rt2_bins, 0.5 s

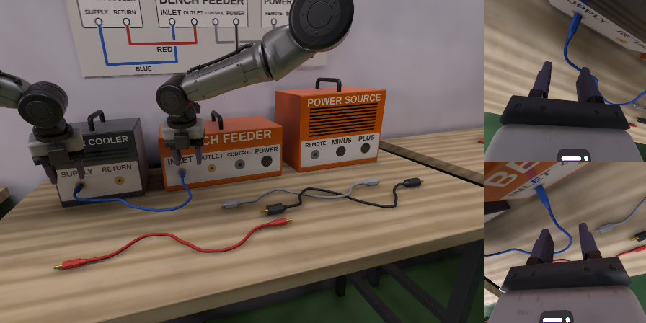R 200 -78 132, 29 -7 -96, -24 -97 0, 44. L 200 206 130, 28 7 -96, 23 -97 -1, 44. Base. Camera -476 -42 351, 91 -24 -34, -27 -96 -4

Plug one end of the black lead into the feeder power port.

0 93 109 156 128 128 67 135 94 118 158 127 128 189 135 128 128 128
